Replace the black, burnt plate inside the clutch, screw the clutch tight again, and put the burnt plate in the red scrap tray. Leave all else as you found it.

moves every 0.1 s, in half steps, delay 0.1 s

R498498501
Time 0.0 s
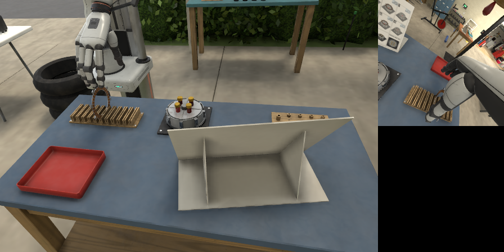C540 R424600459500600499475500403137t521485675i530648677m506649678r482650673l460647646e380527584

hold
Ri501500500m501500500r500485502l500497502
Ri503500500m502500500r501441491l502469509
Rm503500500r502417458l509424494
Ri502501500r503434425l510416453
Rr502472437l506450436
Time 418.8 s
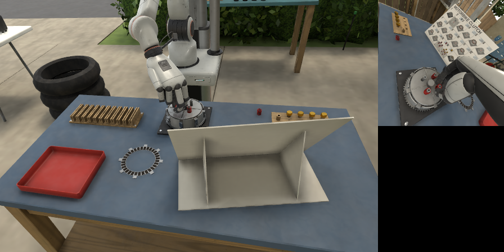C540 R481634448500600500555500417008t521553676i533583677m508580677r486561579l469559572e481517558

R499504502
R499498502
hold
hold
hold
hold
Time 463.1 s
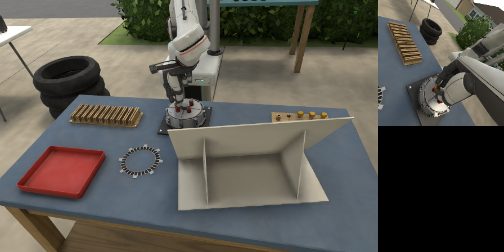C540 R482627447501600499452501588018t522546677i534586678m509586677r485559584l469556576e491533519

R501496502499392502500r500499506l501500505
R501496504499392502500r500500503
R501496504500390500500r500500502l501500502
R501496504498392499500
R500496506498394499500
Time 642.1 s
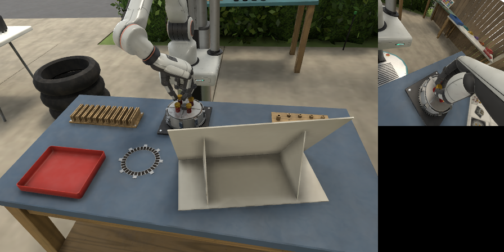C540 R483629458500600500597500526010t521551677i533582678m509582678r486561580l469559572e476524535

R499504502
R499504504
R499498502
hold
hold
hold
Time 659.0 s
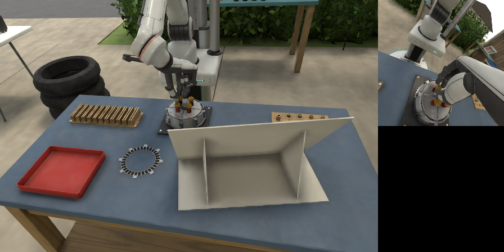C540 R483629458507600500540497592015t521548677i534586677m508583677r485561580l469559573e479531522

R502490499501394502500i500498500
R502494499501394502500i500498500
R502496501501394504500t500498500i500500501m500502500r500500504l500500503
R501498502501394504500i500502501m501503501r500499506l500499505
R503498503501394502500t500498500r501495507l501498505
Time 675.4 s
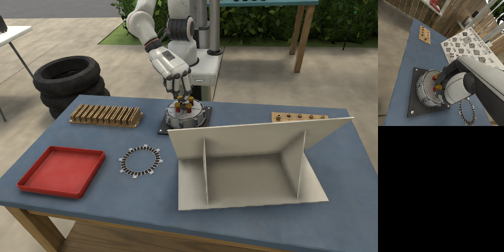C540 R483630458499600492572496431011t521550676i534582678m509583677r486559581l469559573e483515567

R501502504497538503500
R501502504497532503500t503510497r500502499l500500499
R501504502498532501500
R501504502499532502500
R501504504499530502500
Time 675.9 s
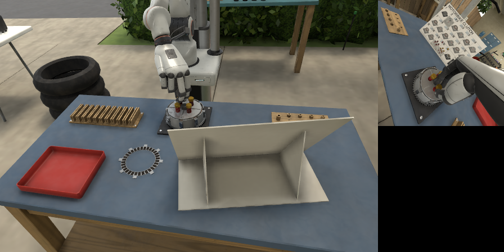C540 R483630458495600492539495408011t521551676i534583678m509583677r486561580l469559572e486516579

R499504502499528502500
R499504502501526502500
R499504502501524502500
R499504502499522502500
R499506502500522500500
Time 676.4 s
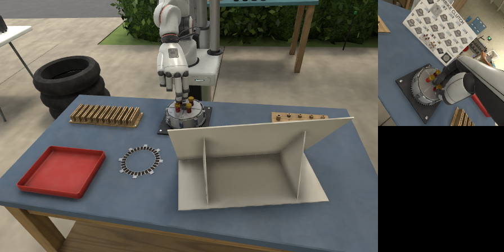C540 R484630459492599494516495401011t520551675i534583678m509584677r486561580l469559572e486516584

R499504502502522501500t504509498i498495498m499495498
R499504502502522501500
R499504502502520501500
R499504502501520502500
R499504502499522502500
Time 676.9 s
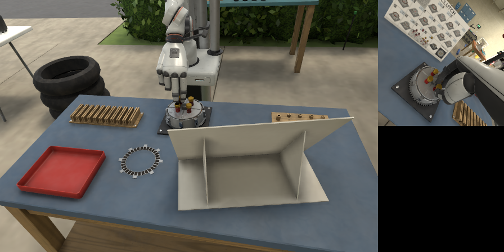C540 R484630459492600496494495400011t522551676i533584678m508583677r486561580l469559572e485516584

R499504502499522502500
R499504502500530500500
R500504500499542502500
R500504500499548502500t500508498i499492498m500495498
R500502500499548502500
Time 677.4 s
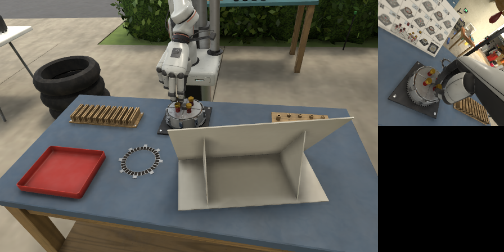C540 R484630459491600498469495405011t523551676i533584678m508583677r486561580l469559572e484516582

R501502498501554502500
R501504498501572502500
R499504498501584504500
R499502498501592504500
R497504497501600502500
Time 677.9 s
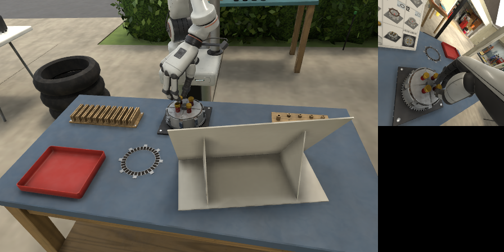C540 R485630459491600503421495439011t522551676i534583678m508582677r486561580l469559572e487516566

R497504497501606502500
R496502499503606503500
R494504498503608503500
R494504500501606502500
R493504502502606501500
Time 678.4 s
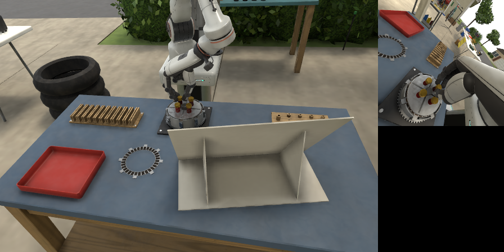C540 R485631458497599511405494531011t522550676i534583678m508582677r486561580l469559572e495524536

R493504502502606501500
R493504504502608501500
R493502504502608501500
R494502506500608500500
R494502506501608498500
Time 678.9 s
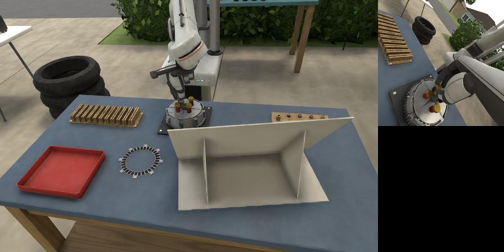C540 R484631457507599508475494597011t522550676i534583678m508582677r486561580l469559572e488534518

R493502508501608498500
R495502509501602498500t502510497i499495498m500497499
R498502508501568498500
R498502506499526498500
hold
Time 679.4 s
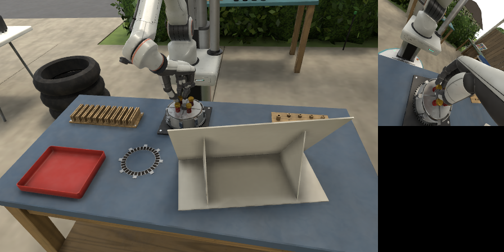C540 R483631458512599500558493581011t521550676i534582677m508582677r486561580l469559572e477531522

hold
R499502504t502509498i499496499m500498499
R498502506t501503499i500499499m500499499
Rt500499500i500501500m500501500
Rt500499500m500501500
R497502503501500502500t500499500i500502500m500502500
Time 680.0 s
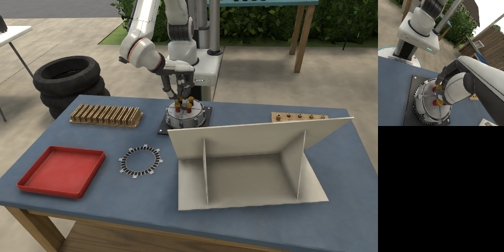C540 R483631458513599499560493580013t521549676i534583677m508582676r486561580l469559572e476531523

R497500503501494502500
R499492502500458500500
R501482498500418500500
R503484497500400500500
R505490497501394502500
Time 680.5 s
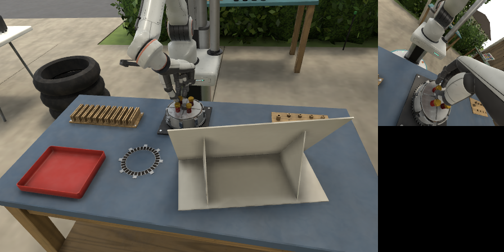C540 R483629458513599502533493594017t521547676i534585677m508585677r486561580l469559572e479533520

R504494499501394502500t501500500i500501501m500501501r500497504l501498505
R504496499501392502500t500499500i500502501m500502501r500498504
R504498499501392502500t500499500r500497509l501498508
R504498501501392502500r500499506
R503496503499392502500l500500504
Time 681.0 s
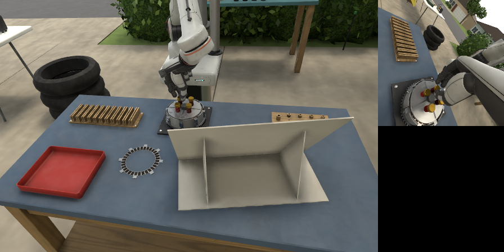C540 R484628458506599512439494579019t521547676i534586678m508586677r486558585l469557578e492531523

R503496503498392501500r500500503l500500502
R503496503498394501500m501501500r500500503l500500502
R505496506498394501500r500500503l501500502
R502496507498392499500r500500502
R501496509498394499500r500499502l501499501
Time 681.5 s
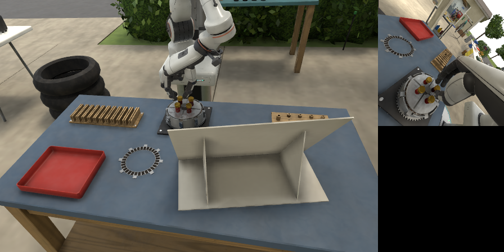C540 R485628458493599511401494491019t521546676i534587678m509587678r486558592l469556583e493519547

R500496506498400499500
R500496506497408497500l500499501
R500496506497418497500
R500496506497434497500
R498498506499444498500
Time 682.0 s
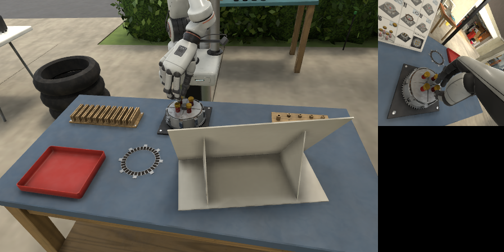C540 R485628459487599502445494417020t521546676i534587678m509587678r486557594l470555585e484515575

R498498506499448498500
R499498504497454497500
R498496501497466497500
R496496501499476498500
R498498501499480498500
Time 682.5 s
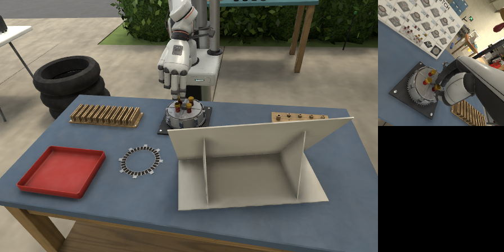C540 R485628459488599496487494401020t521546676i534587678m509587678r486557594l470555585e484516586

R498498501499480498500
R498498501499478498500
R498498501501478498500
R498500501500480500500
R498500499500480500500
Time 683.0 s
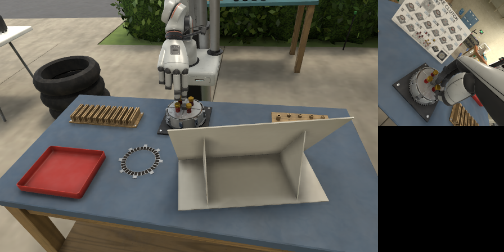C540 R484628459490599493507494400020t521546676i534587678m509587678r486557594l470555585e485517587

R498500501501478498500
R498498501501478498500
R499498502499476498500
R500500500499472498500
R498500499501470498500
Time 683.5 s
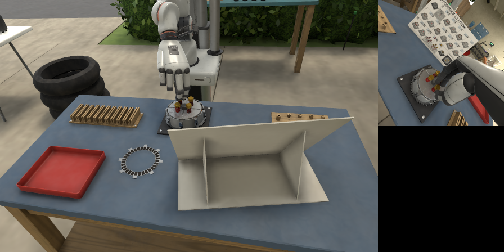C540 R484628459491599491527494404020t521546676i534587678m509587678r486557594l470555585e487516585

R498498501500470500500
R498498501500472500500
R498500501501474498500
R498500501501470498500
R496500501501456498500
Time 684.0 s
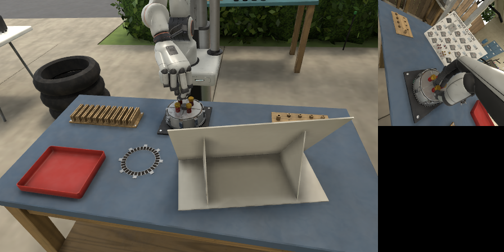C540 R484627459494599489552494415020t521546676i534587678m509587678r486557594l470555585e487516580

R496500501501440498500
R494502498501428498500
R494504498502414499500
R494508498504400499500
R492516498505394497500
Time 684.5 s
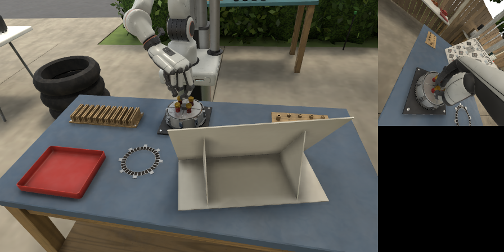C540 R483628459501599486591494458020t521546676i534587678m509587678r486557594l470555585e481516562

R494520498505398497500
R496516499504436499500
R498508499506476502500
Rm500502502
hold
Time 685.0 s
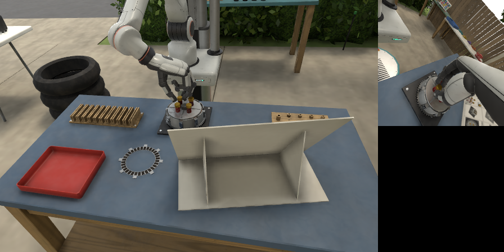C540 R483630458510599490596493526019t521546676i534587678m509585677r486557594l470555585e474523538

Rt500501501i500497500m500503502
R501506504t501502500i499498500m500501501
R501506502t501510497i499495498m500497499r500501497l501501497
Rt502518494i498492497m499493497r500500496l501501496
Rt503528490i498488496m499489495r500500496
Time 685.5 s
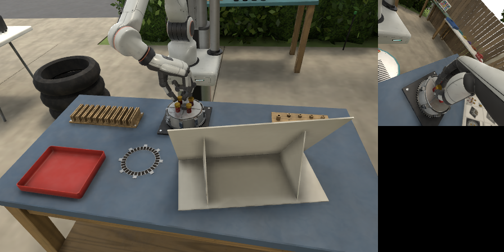C540 R483631458510599492596493526013t521549676i533583677m509584677r486557592l470556583e474523538

Rt503527490i498489496m499489495r500500496l501501496
R501502504499504502500t503527490i498488496m500489496r500500496
R503502505499534502500r500501496l501501497
R503502505501570502500m500489495r500501496l500501497
R504502507499588502500r500501496l500501497
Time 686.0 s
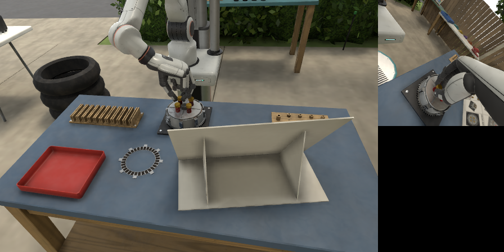C540 R483631458507599491599493508010t522551676i533582677m509582676r486558586l470557577e474522541

R504502507499592502500r499501496l500501497
R505502506499594502500r499501497l500501497
R505502506497590503500
R503502505497578503500r500502498l500501498
R503502505497566503500
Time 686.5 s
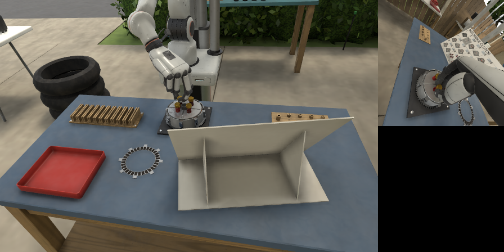C540 R483630458498599489573494432010t521551676i533581677m509582676r486559581l469559573e483516566

R503502505497558503500
R501502504497546503500
R501502502498532501500
R501502502499522502500
R499502502499520502500
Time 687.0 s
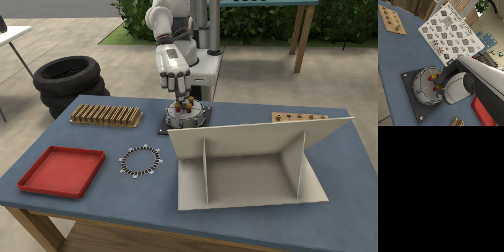C540 R483630459493599490538494408010t521551676i533582677m509583676r486560580l469560572e486516580

R499502502499520502500
R499502504499520502500
R499504504499520502500
R499504502499520502500
R499504502502520501500
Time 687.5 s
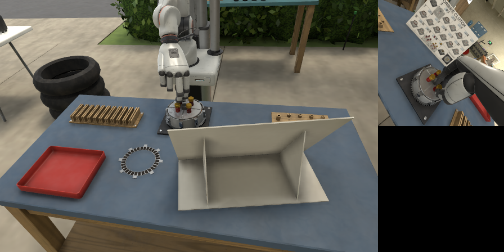C540 R484630459491599491520493402010t521551675i533582677m509583676r486560580l469560572e486516584

R498502501502518501500
R498504501502514501500
R497504503502510501500
R499504504502508501500
R499504504502508501500
